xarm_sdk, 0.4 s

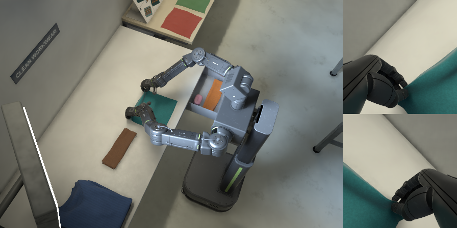R 660 -155 843, 9 0 -100, 100 0 9, 0, tips 13 34 103, 18 47 106, 3 47 105, -11 42 102, -23 43 92. L 660 57 845, 9 1 -100, -100 1 -9, 0, tips 13 -35 103, 18 -48 105, 4 -46 104, -11 -42 102, -24 -43 92. Base. Camera 85 891 2641, 16 -46 -87, -92 -39 3
right.set_servo_cartesian([660.2, -154.6, 843.0, 175.0, 0.1, 89.9])
right.set_gripper_position(0)
right.move_thumb(13.2, 34.5, 103.4)
right.move_index(18.1, 47.1, 105.5)
right.move_middle(3.2, 47.1, 104.5)
right.move_ring(-10.8, 41.8, 102.2)
right.move_little(-22.9, 43.0, 91.7)
left.set_servo_cartesian([659.8, 56.9, 844.5, -175.0, 0.4, -90.5])
left.set_gripper_position(0)
left.move_thumb(12.9, -34.6, 102.8)
left.move_index(17.8, -48.4, 105.4)
left.move_middle(3.8, -46.0, 104.3)
left.move_ring(-10.5, -42.2, 102.1)
left.move_little(-23.5, -43.3, 92.0)
base.move(0.0, 0.0, 0.0)

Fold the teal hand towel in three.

right.set_servo_cartesian([673.4, -154.7, 832.5, 174.6, 0.0, 89.8])
right.move_thumb(15.2, 52.5, 95.3)
right.move_index(16.9, 35.5, 101.1)
right.move_middle(3.6, 43.2, 102.6)
right.move_ring(-10.8, 42.6, 102.1)
right.move_little(-22.9, 42.9, 91.7)
left.set_servo_cartesian([671.6, 56.2, 832.0, -174.7, 0.3, -90.4])
left.move_thumb(15.3, -49.9, 96.0)
left.move_index(17.4, -37.0, 101.2)
left.move_middle(4.0, -42.6, 103.2)
left.move_ring(-10.5, -42.1, 102.1)
base.move(0.1, 0.0, 0.0)
